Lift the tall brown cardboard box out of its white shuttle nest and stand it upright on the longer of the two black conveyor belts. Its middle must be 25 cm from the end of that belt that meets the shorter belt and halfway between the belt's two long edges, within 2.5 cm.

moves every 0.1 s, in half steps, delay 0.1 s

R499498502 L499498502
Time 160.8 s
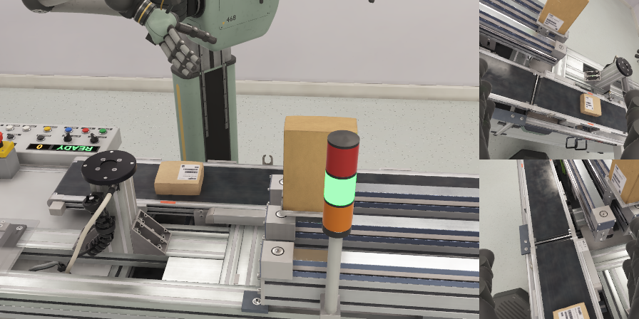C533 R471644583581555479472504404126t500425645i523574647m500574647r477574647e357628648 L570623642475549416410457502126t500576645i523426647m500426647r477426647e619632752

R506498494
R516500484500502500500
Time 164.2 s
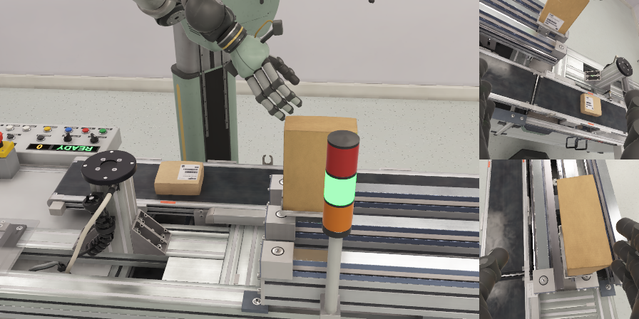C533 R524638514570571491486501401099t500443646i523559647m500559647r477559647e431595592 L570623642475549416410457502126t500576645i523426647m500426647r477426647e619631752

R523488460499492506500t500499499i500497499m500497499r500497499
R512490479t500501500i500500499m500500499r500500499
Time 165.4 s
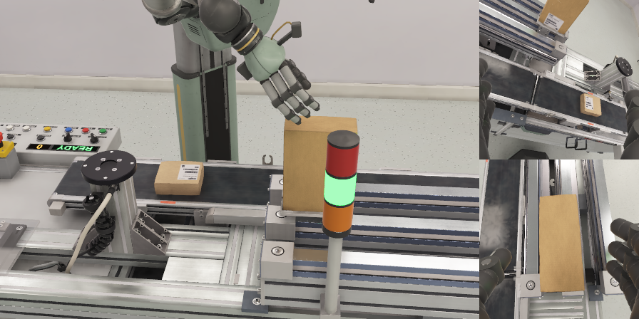C533 R528636508568573493490500400095t500443645i523556646m500556646r477556646e444597590 L570623642475549416410457502126t500576645i523426647m500426647r477426647e619631753

hold
R507512504t500502500i500499500m500499500r500499500
R515530502t500507501i500496501m500496501r500496501
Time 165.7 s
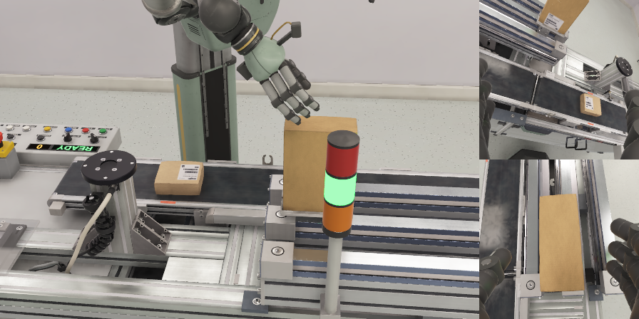C533 R528637508568573493490500400095t500443645i523556646m500556646r477556646e444598590 L570623642475549416410457502126t500576645i523426647m500426647r477426647e619631752

R522554501t500503500i500496500m500496500r500496500
R527568501t500504500i500498500m500498500r500498500
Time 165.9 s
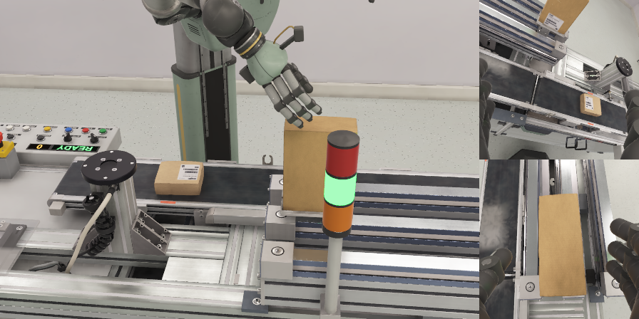C533 R530641508568573493490500400091t500446645i523554647m500554647r477554647e445600588 L570623642475549416410457502126t500576645i523426647m500426647r477426647e619631753

R525566500498502499500t500512500i500493500m500493500r500493500
R521558500t500499500i500498500m500498500r500498500
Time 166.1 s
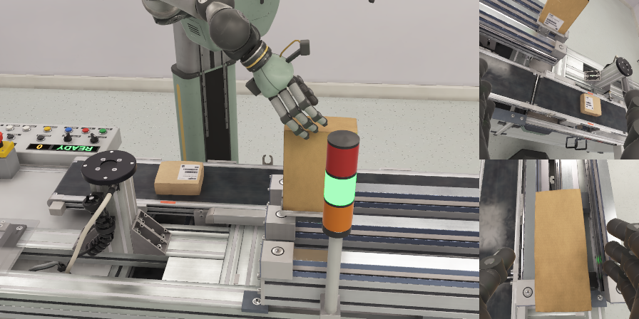C533 R533647508568573494490500400088t500447645i523553647m500553647r477553647e445602588 L570623642475549416410457502126t500576645i523426647m500426647r477426647e619631753

R512544502t500501500i500495500m500495500r500495500
R507530504t500499500i500495500m500495500r500495500
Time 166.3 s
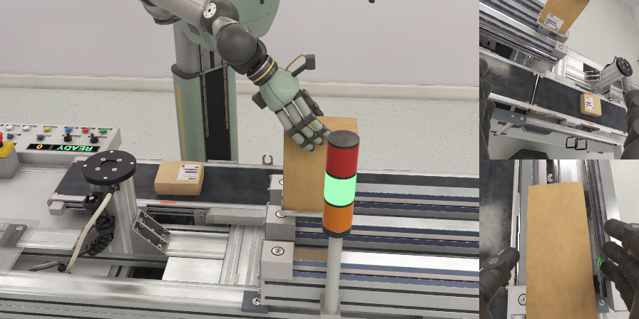C533 R536655508568573493490500401081t500451645i523550647m500550647r477550647e445605586 L570623642475549416410457502126t500576645i523426647m500426647r477426647e619631753

R503514502t500502500
Rt500503500
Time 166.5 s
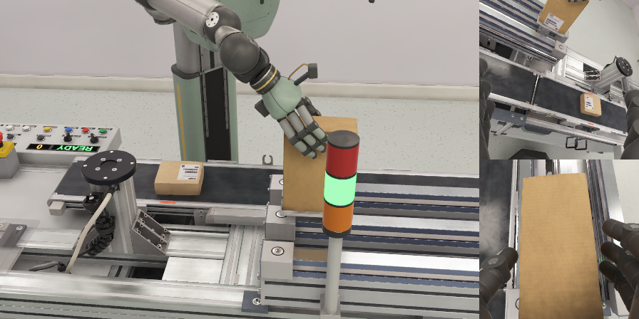C533 R536658508568573493489500401079t500450645i523547647m500547647r477547647e446606585 L570623642475549416410457502126t500576645i523426647m500426647r477426647e619631753

Rt500504500i500498500m500498500r500498500
R498498503t500505500i500497500m500497500r500497500
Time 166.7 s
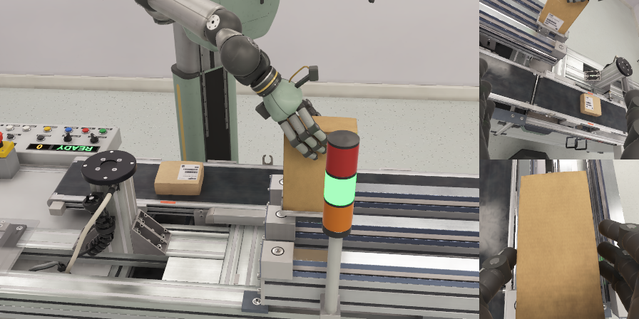C533 R537658507568573492489500401076t500451645i523545647m500545647r477545647e446606585 L570623642475549416410457502126t500576645i523426647m500426647r477426647e619631753

Rt500508500i500494500m500494500r500494500
Rt500510500i500491500m500491500r500491500
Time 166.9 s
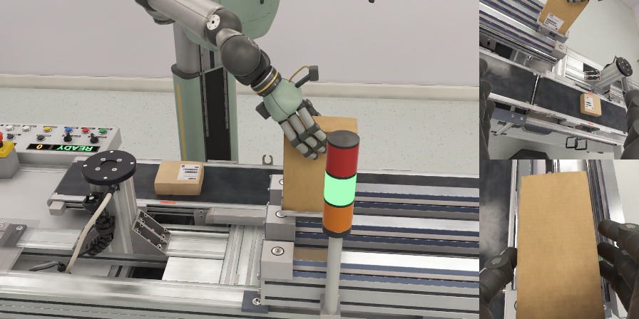C533 R537658508568573493489500401072t500454645i523544647m500544647r477544647e446606585 L570623642475549416410457502126t500576645i523426647m500426647r477426647e619631753

Rt500510500i500489500m500489500r500489500
Rt500511500i500490500m500490500r500490500
